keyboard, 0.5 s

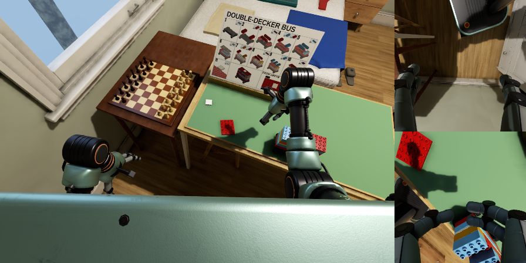R 300 642 387, 0 100 0, 81 0 59, 17, tips 0 -18 129, 12 16 131, -12 16 130. L -253 620 148, 0 100 0, -38 0 -92, 126, tips 0 75 145, 12 -74 147, -12 -74 147. Base. Camera 772, 0 89 46, 100 0 0

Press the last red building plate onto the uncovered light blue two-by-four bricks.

R> a48 f64 w1 q3 L> a1
